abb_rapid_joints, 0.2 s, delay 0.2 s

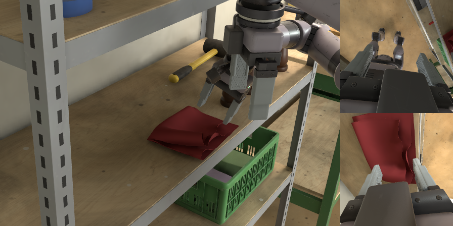R joints 76 92 -61 132 -98 98 -10, 336 -424 1037, 24 -21 -95, -70 64 -32, 67. L joints 142 -14 -116 46 -29 103 -125, 399 -57 1263, 0 0 -100, 0 -100 0, 94. Torso joints 389. Camera 664 623 1621, -18 -86 -48, -98 18 5
T_ROB_R: MoveAbsJ [75.9,92.1,-61.0,131.5,-98.0,97.6,-9.9], vmax, fine, tool0;
T_ROB_R: g_MoveTo 67.2;
T_ROB_L: MoveAbsJ [142.4,-13.8,-115.7,45.7,-28.8,103.0,-125.5], vmax, fine, tool0;
T_ROB_L: g_MoveTo 94.0;
Set_torso [389.4];

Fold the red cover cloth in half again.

T_ROB_R: MoveAbsJ [76.9,85.7,-59.2,115.9,-86.9,105.0,-17.1], vmax, fine, tool0;
T_ROB_R: g_MoveTo 94.0;
